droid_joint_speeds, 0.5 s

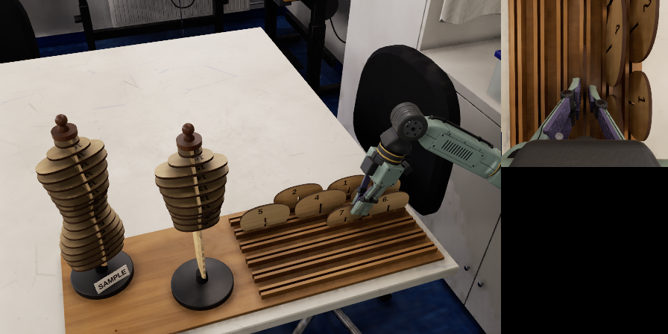R joints -5 85 -62 98 96 -98 -18, 504 460 66, -20 32 -93, 85 53 0, 12. Torso joints 621. Base. Camera -487 493 950, 76 18 -62, 23 -97 0

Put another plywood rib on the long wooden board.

[-0.13, 0.22, 0.05, 0.17, -0.14, 0.10, 0.23, 0.90, 0.000, 0.000, 0.000, 0.000]
